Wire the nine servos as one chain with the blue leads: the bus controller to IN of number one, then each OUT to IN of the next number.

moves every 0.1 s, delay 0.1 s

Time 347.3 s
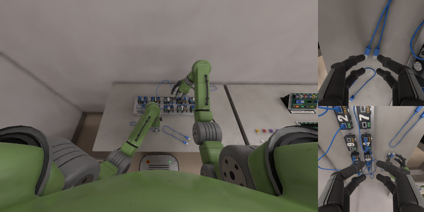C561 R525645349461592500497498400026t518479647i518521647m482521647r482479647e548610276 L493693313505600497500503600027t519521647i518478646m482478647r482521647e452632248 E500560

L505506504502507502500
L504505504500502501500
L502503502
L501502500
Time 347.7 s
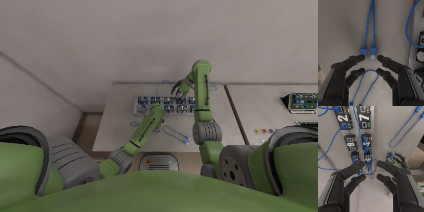C561 R525645349461592500497498400026t518479647i518521647m482521647r482478647e548610275 L495696314499600500516500599027t519521647i518478646m482478647r482521647e453633249 E500560

hold
hold
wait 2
L499499500
R499500499
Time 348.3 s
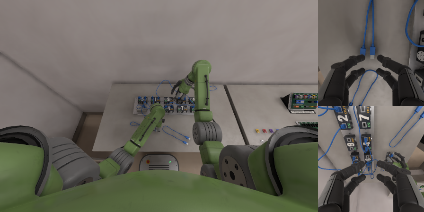C561 R525645349461592500497498400026t518479647i518521647m482521647r482478647e548610275 L495696314499600500516500599027t519521647i518478646m482478647r482521647e453633250 E500560

L499499500
hold
hold
L483503505
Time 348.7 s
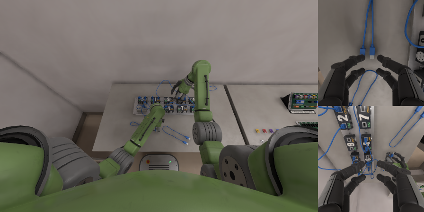C561 R525645349461592500497498400026t518479647i518521647m482521647r482478647e548610275 L495696315499600500516500599027t519521647i518478646m482478646r482521647e453633250 E500560

L466507511
L459509514
L463508513501501499500
L477510508501501500500
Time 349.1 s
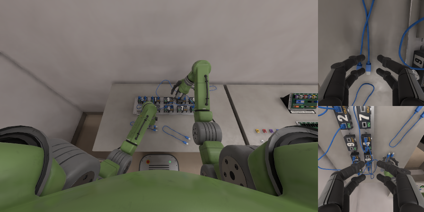C561 R525645349461592500497498400026t518479647i518521647m482521647r482478647e548610275 L483699319500600500516501599027t519521647i518478646m482478646r482521647e451634249 E500560

L492512502
L499509500
L501505502
L502502506
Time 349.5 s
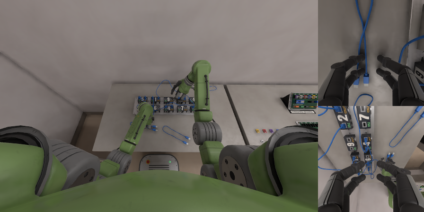C561 R525645349461592500497498400026t518479647i518521647m482521647r482478647e548610275 L478703322500600500517500599027t519521647i518478646m482478647r482521647e451635249 E500560

L502500509
L501500511
L501500512m500501500
L502500510
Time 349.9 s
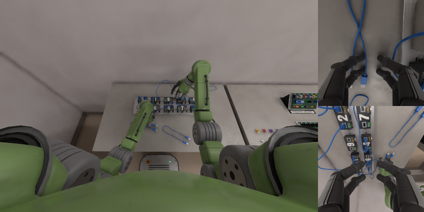C561 R525645349461592500497498400026t518479647i518521647m482521647r482478647e548610276 L478704326500600500517500599027t519521647i518478646m482478646r482521646e452635253 E500560

L502498506
L501492502
L502486498
L516486492
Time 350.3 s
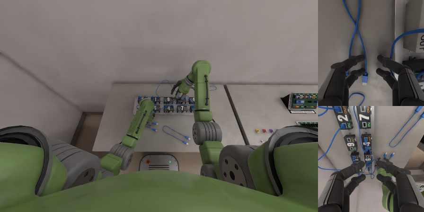C561 R525646349461592499497498400026t518479647i518521647m482521647r482478647e548610275 L479702328500600500517500599027t519521647i518478646m482479646r482521646e453634255 E500560

L531489487500500499500
R500499499 L537491485
L535492486
L522495491
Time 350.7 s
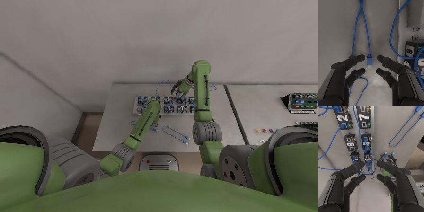C561 R525645349461592500497498400026t518479647i518521647m482521647r482478647e548610275 L492697323500600501517499599027t519521647i518478646m482479646r482521646e455633255 E500560

L508498496
hold
hold
L499499499500500499500
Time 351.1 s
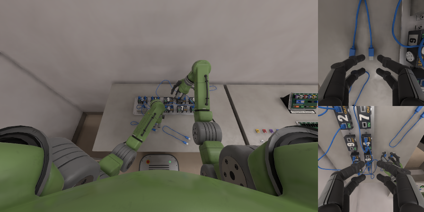C561 R525645349461592499497498400026t518479647i518521647m482521647r482478647e548610275 L496696322500600500517500599027t519521647i518478646m482479646r482521646e456633255 E500560

hold
L500501500
L500505500500498499500
L500510500499496498500
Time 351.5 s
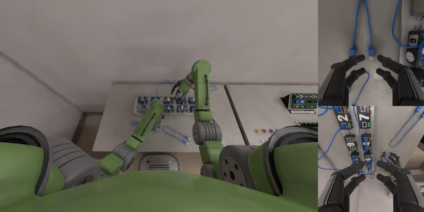C561 R525645349461592500497498400026t518479647i518521647m482521647r482478647e548610275 L496697322501600500517500599027t519521647i518478646m482479646r482521646e456633255 E500560

L500514499
L500514499
L500510500
L500506499
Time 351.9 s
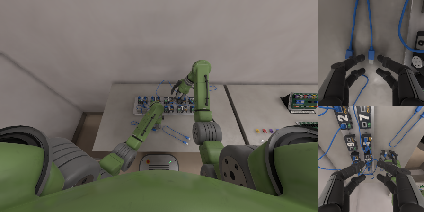C561 R525645349461592500497498400026t518479647i518521647m482521647r482478647e548610275 L496702322503600499514501599027t519521647i518478646m482479646r482521646e456634255 E500560

hold
hold
L499500499
Lt500495500i500505500m500504500r500495500
hold
